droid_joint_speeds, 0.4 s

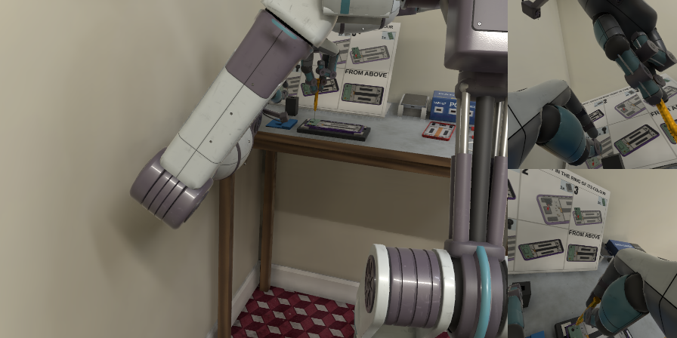R joints 109 -8 -100 88 -124 115 -33, 632 248 937, 16 -2 -99, 61 -78 11, 0, tips 21 47 153, 25 67 155, 9 56 78. L joints 15 34 1 108 23 10 24, 706 348 906, 88 -31 -36, -41 -10 -91, 0, tips 22 -45 154, 25 -71 155, 9 -55 93. Torso joints 463. Base. Camera -818 214 1254, 92 13 -37, 15 -99 3

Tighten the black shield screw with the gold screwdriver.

[0.13, -0.13, -0.14, -0.21, 0.40, -0.01, 0.38, 1.00, 0.003, 0.000, 0.000, 0.000, 0.000, 0.000, 0.000, 0.000, 0.000, 0.00, 0.00, 0.00, 0.00, 0.00, 0.00, 0.00, 1.00, 0.000, 0.000, 0.000, 0.000, 0.000, 0.000, 0.000, 0.000, 0.000, 0.001, 0.000, 0.000, 0.000]
